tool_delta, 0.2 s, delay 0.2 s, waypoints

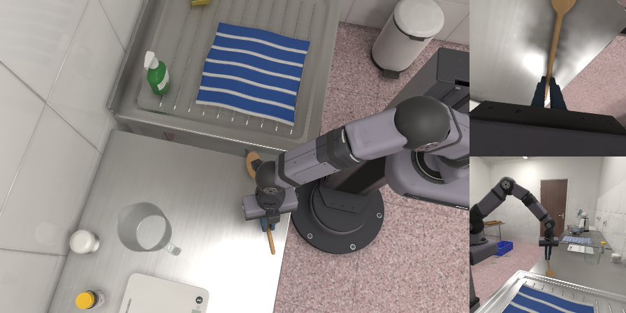R 93 1033 129, 5 97 -26, 98 0 19, 11. Camera 1920, 0 95 30, 100 0 0

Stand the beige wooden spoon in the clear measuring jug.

R486486450507493506489
